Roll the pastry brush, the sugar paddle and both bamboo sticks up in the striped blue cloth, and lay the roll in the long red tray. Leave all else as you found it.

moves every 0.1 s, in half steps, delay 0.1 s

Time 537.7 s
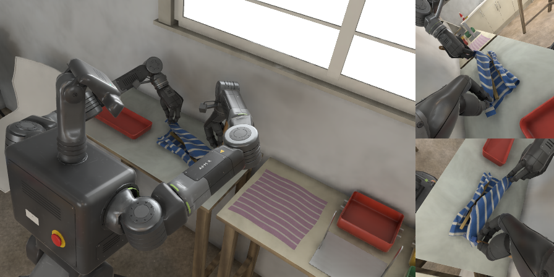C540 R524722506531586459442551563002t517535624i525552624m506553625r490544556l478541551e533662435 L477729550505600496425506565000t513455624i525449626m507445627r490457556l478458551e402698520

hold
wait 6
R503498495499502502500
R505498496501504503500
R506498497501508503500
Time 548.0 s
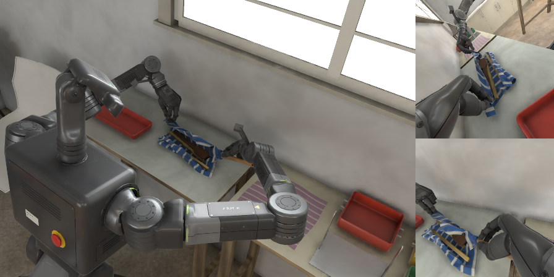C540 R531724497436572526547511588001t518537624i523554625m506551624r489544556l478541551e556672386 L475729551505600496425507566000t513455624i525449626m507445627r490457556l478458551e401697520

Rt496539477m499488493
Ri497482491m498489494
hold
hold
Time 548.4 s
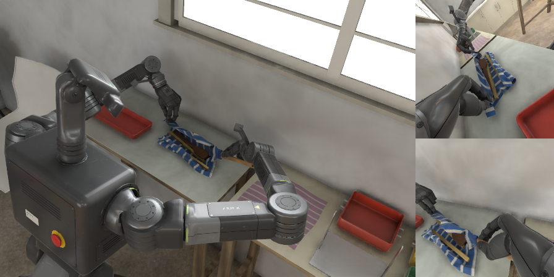C540 R531725497436572526547511588000t519538623i520554625m508552625r489544556l478541551e556672386 L475729551505600496425507566000t513455624i525449626m507445627r490457556l478458551e401697520

Rt494537478i500483492m497489494
hold
Rt494536478m497488493
Rt494535479m498486492
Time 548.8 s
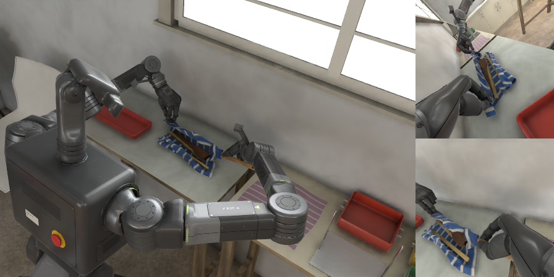C540 R531724497436572526547511588000t518540623i517555625m506553625r489544556l478542551e556672386 L475729551505600496425507566000t513455624i525449626m507445627r490457556l478458551e401697520

Rm499484490
Rt493533480i503480490
Ri502481491m498486491
hold
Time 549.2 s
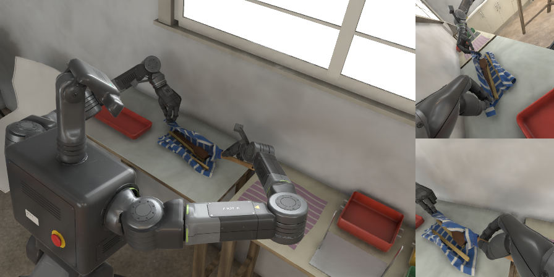C540 R531725497435572526547511588000t519540623i521556625m507553625r489544556l478542551e556673386 L475729551505600496425507566000t513455624i525449626m507445627r490457556l478458551e401697520

R509496496501502498500i497480490m498487492
hold
Rm500482489
Rm503479486
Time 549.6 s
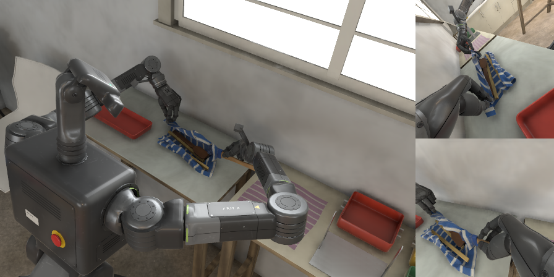C540 R531725497436572526547510588000t517539623i524554625m501553625r489544556l478542551e556672386 L475729551505600496425507566000t513455624i525449626m507445627r490457556l478458551e401697520

hold
Rm500482489
hold
Rm499483490
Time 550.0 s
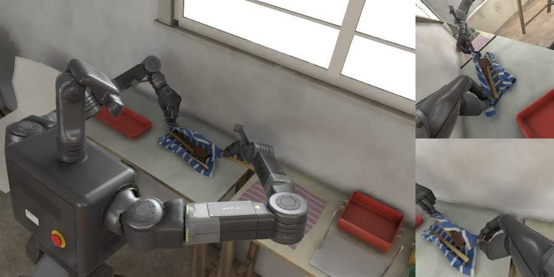C540 R531725497436572526547510588000t517538623i524554625m506553625r489544556l478542551e556672386 L475729551505600496425507566000t513455624i525449626m507445627r490457556l478458551e401697520

hold
hold
hold
hold
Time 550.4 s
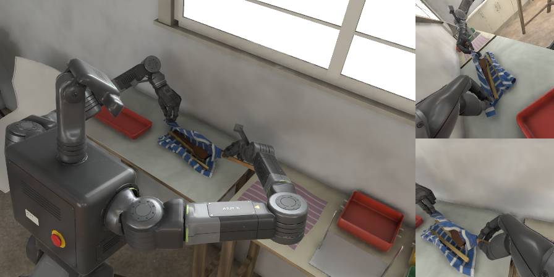C540 R531725497436572526547510587000t517539623i524554625m506554625r489544556l478542551e556672386 L475729551505600496425507566000t513455624i525449626m507445627r490457556l478458551e401697520

hold
hold
hold
hold
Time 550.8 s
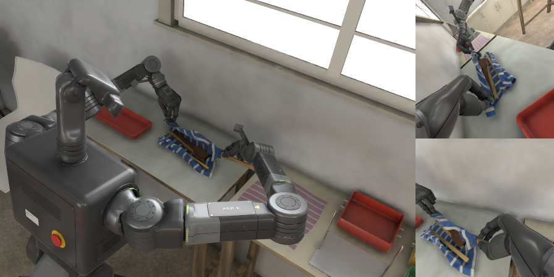C540 R531725497436572526547510587000t517539623i524554625m506554625r489544556l478542551e556672386 L475729551505600496425507566000t513455624i525449626m507445627r490457556l478458551e401697520

hold
Rt493534480
hold
hold
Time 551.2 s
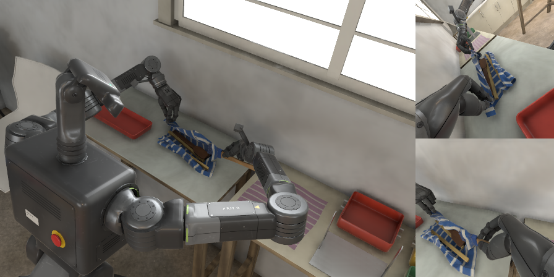C540 R531725497436572526547510587000t517538623i524554625m506554625r489544556l478542551e556672386 L475729551505600496425507566000t513455624i525449626m507445627r490457556l478458551e401697520

hold
hold
hold
hold
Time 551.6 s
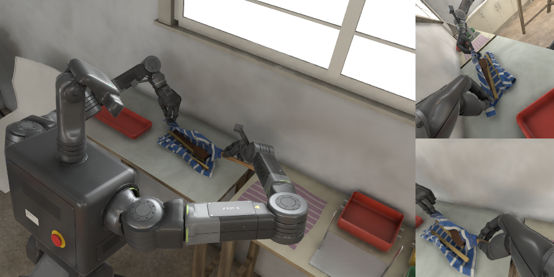C540 R531725497436572526547510587000t517538623i524554625m506554625r489544556l478542551e556672386 L475729551505600496425507566000t513455624i525449626m507445627r490457556l478458551e401697520

hold
hold
hold
hold
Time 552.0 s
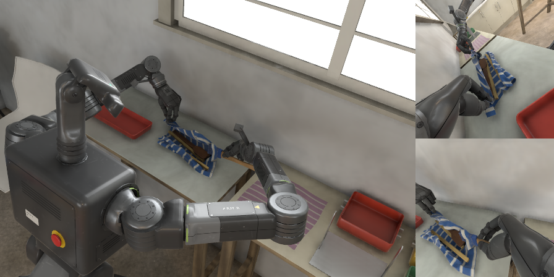C540 R531725497436572526547510587000t517538623i524554625m506554625r489544556l478542551e556672386 L475729551505600496425507566000t513455624i525449626m507445627r490457556l478458551e401697520

hold
hold
hold
hold
hold
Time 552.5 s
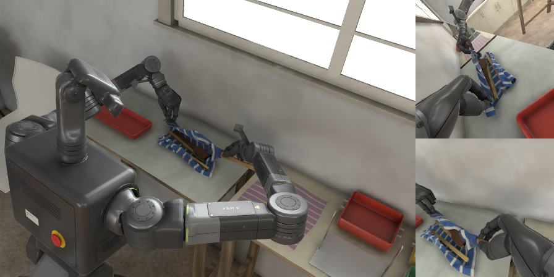C540 R531725497436572526547510587000t517538623i524554625m506554625r489544556l478542551e556672386 L475729551505600496425507566000t513455624i525449626m507445627r490457556l478458551e401697520

R506494492 L490500506
R508494493 L489500508
R509496491m498482488
R509496491 L487498507
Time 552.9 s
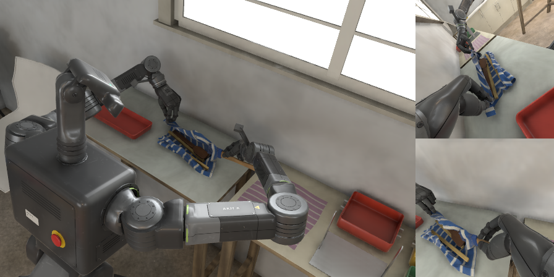C540 R531724497436572527547510587000t517539623i524554625m506554625r489544556l478542551e556672385 L474729551505600496425507566000t513455624i525449626m507445627r490457556l478458551e401697520

Rm498483489 L487498507
R509494491m497484490
R512494490 L486500509
L485500510
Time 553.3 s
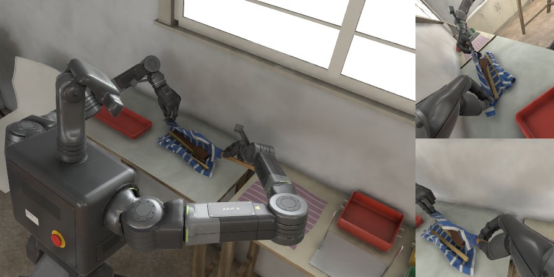C540 R531724497436572527547510587001t517538623i524554625m508554625r489544556l478542551e556672385 L474729551505600496425507566000t513455624i525449626m507445627r490457556l478458551e401697520

R512496490m496485491
R512496490 L485500510
hold
R515494490t503535480m495482489 L485500510
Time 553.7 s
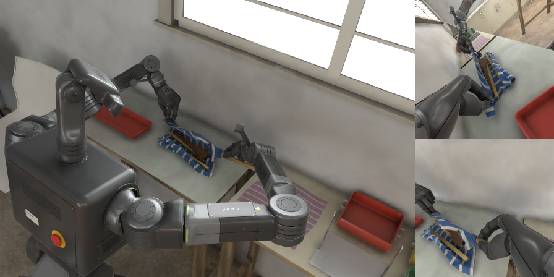C540 R532724496436572527547510587001t517539623i524554625m510554625r489544556l478542551e557673385 L474729552506600496425507566000t513455624i525449626m507445627r490457556l478458551e401697521

L483502511
R515496490 L483502511
R515496490 L483502511
L482500513
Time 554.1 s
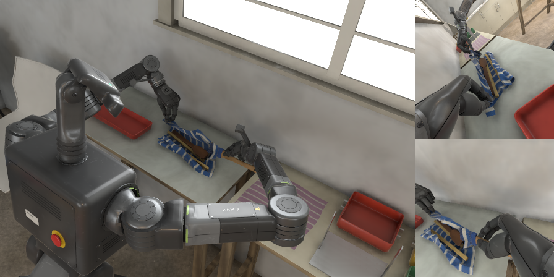C540 R532724496436572526547510588000t522541622i525557626m507553625r489544556l478542551e557673384 L473729552506600496425507566000t513455624i525449626m507445627r490457556l478458551e401697521

R515494488 L480500512
R515494488e500494491 L480500512
R517494489 L480502512
R517494489t497530482m498483489
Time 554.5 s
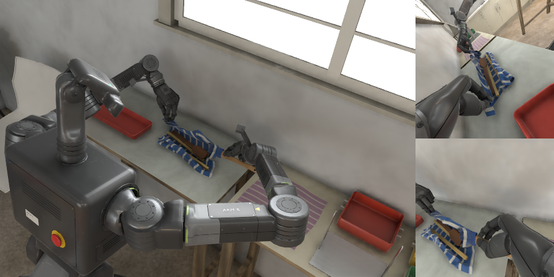C540 R532724496436572526547510588000t524542622i525558626m507553625r489544556l478542551e557673384 L473729552506600496425508566000t513454624i525448626m507444628r490457556l478458551e401697521

R517496489
Lm496527484
hold
hold
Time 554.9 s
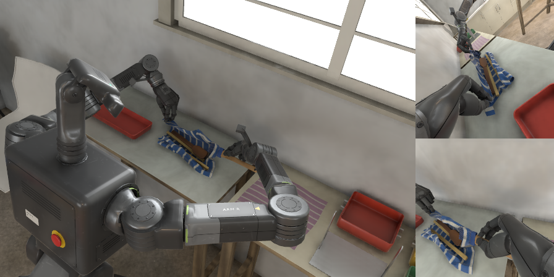C540 R533724495436572526547510588000t525543622i525559626m506551624r489544556l478542551e557672384 L473729552506600495425508566000t513454624i525448626m507443628r490457556l478458551e400697521

hold
hold
hold
hold
hold
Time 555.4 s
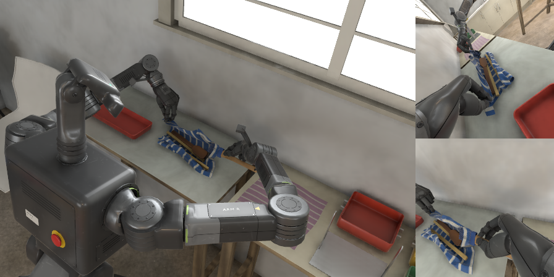C540 R533724495436572526547510588000t525543622i525559626m506551624r489544556l478542551e557672384 L473729552506600495425508566000t513454623i525448626m507443628r490457556l478458551e400697521

hold
hold
hold
hold
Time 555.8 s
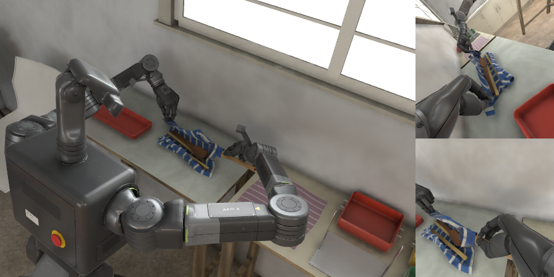C540 R533724495436572526547510588000t525543622i525559626m506551624r489544556l478542551e557672384 L473729552506600495425508566000t513454623i525448626m507443628r490457556l478458551e400697521

hold
hold
hold
hold
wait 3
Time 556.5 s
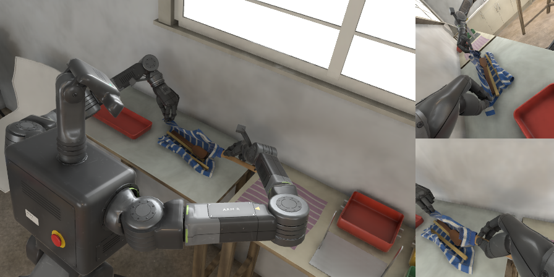C540 R533724495436572526547510588000t525543622i525559626m506551624r489544556l478542551e557672384 L473729552506600495425508566000t513454623i525448626m507443628r490457556l478458551e400697521

hold
hold
hold
hold
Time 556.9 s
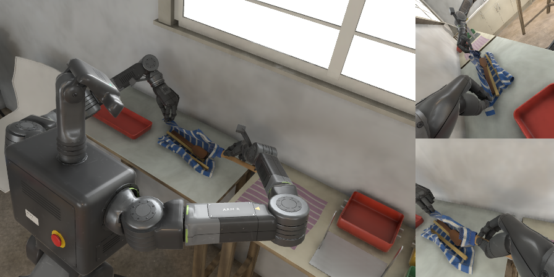C540 R533724495436572526547510588000t525543622i525559626m506551624r489544556l478542551e557672384 L473729552506600495425508566000t513454623i525448626m507443628r490457556l478458551e400697521

hold
hold
hold
hold
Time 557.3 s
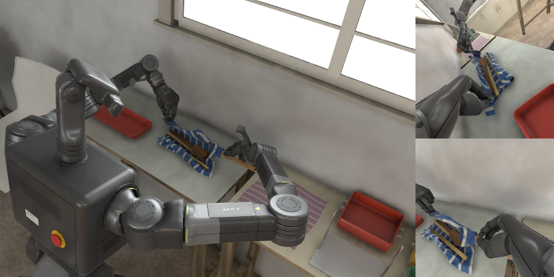C540 R533724495436572526547510588000t525543622i525559626m506551624r489544556l478542551e557672384 L473729552506600495425508566000t513454623i525448626m507443628r490457556l478458551e400697521

hold
hold
hold
hold
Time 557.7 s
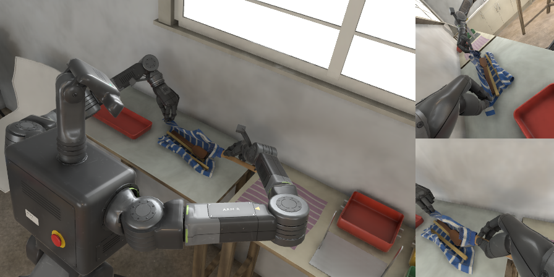C540 R533724495436572526547510588000t525543622i525559626m506551624r489544556l478542551e557672384 L473729552506600495425508566000t513454623i525448626m507443628r490457556l478458551e400697521

hold
hold
hold
hold
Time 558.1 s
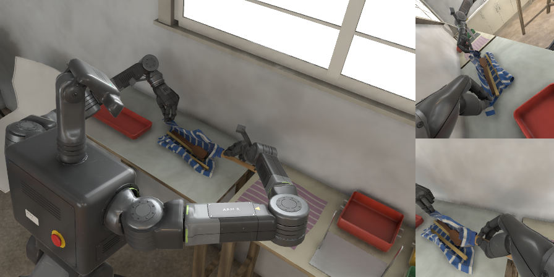C540 R533724495436572526547510588000t525543622i525559626m506551624r489544556l478542551e557672384 L473729552506600495425508566000t513454623i525448626m507443628r490457556l478458551e400697521

hold
hold
hold
hold
hold
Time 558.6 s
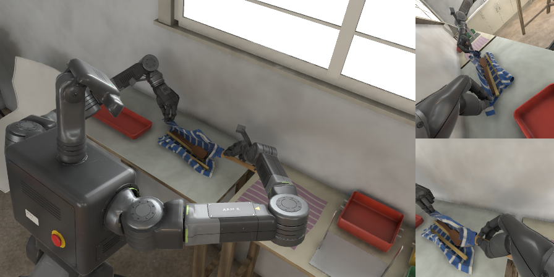C540 R533724495436572526547510588000t525543622i525559626m506551624r489544556l478542551e557672384 L473729552506600495425508566000t513454624i525448626m507443628r490457556l478458551e400697521

hold
hold
hold
hold
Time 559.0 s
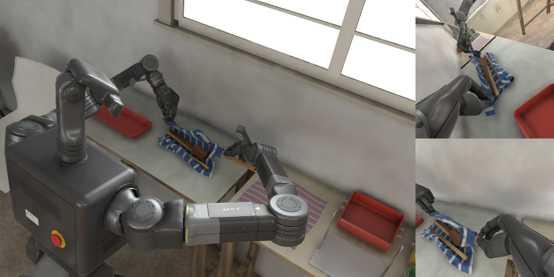C540 R533724495436572526547510588000t525543622i525559626m506551624r489544556l478542551e557672384 L473729552506600495425508566000t513454624i525448626m507443628r490457556l478458551e400697521

hold
hold
hold
hold
hold
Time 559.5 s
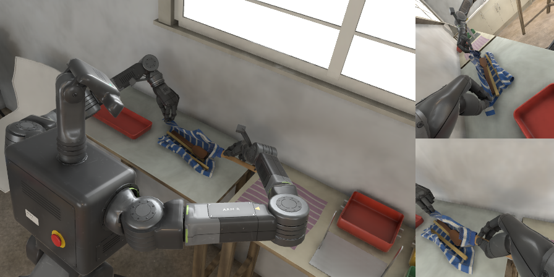C540 R533724495436572526547510588000t525543622i525559626m506551624r489544556l478542551e557672384 L473729552506600495425508566000t513454624i525448626m507443628r490457556l478458551e400697521

hold
hold
hold
hold
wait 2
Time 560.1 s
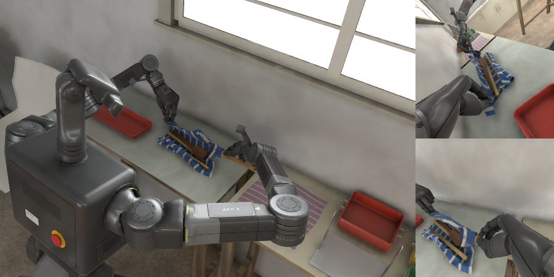C540 R533724495436572526547510588000t525543622i525559626m506551624r489544556l478542551e557672384 L473729552506600495425508566000t513454624i525448626m507443628r490457556l478458551e400697521

hold
hold
hold
hold
hold
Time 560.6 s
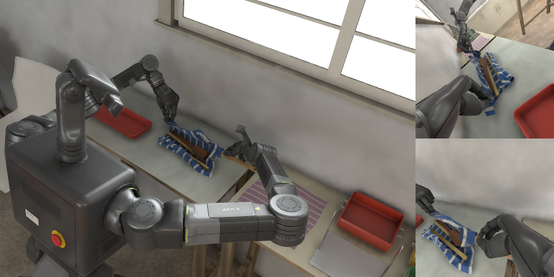C540 R533724495436572526547510588000t525543622i525559626m506551624r489544556l478542551e557672384 L473729552506600495425508566000t513454624i525448626m507443628r490457556l478458551e400697521

hold
hold
R514496491 L486502509
R511494492 L493502505
